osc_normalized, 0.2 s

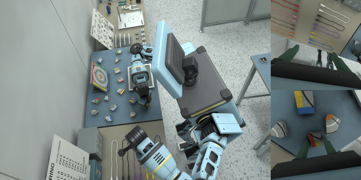R 332 -173 882, 0 0 -100, -63 -78 0, 48. L 418 271 1172, -1 0 -100, 0 -100 0, 110. Base. Camera 372 616 2158, 1 -59 -80, -97 19 -15

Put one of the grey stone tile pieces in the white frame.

[0.000, 0.000, 0.000, 0.000, 0.000, 0.000, 0.85, 0.000, 0.000, 0.000, 0.000, 0.000, 0.000, -1.00, 0.000, 0.000, 0.000]
